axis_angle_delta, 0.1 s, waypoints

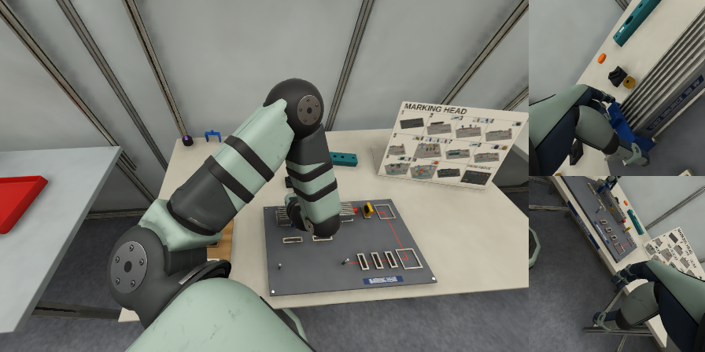R 322 -485 183, 0 0 -100, 57 82 0, 51, tips 12 8 104, 20 71 105, 5 71 105, -8 34 56. L 413 170 64, 1 3 -100, -72 -69 -3, 61, tips 13 11 103, 13 -89 104, 5 -36 62, -8 -34 55. Base. Head 40 52. Camera 111 46 654, 47 40 -78, 64 -76 0

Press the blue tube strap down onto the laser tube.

right position: 0.0 0.0 0.0; rotation: -0.92 0.40 0.03 0.1; gripper: 5.0; thumb: 0.0 -0.1 0.0; index: 0.0 0.0 0.0; middle: 0.0 0.0 0.0; ring: 0.0 0.0 0.0
left position: 0.3 1.0 4.1; rotation: -0.01 0.84 -0.54 0.8; thumb: 0.0 0.0 0.0; index: 0.0 -0.1 0.0; middle: 0.0 0.0 0.0; ring: 0.0 0.0 0.0
base: 0.0 0.1 -0.1
head: -0.3 0.0
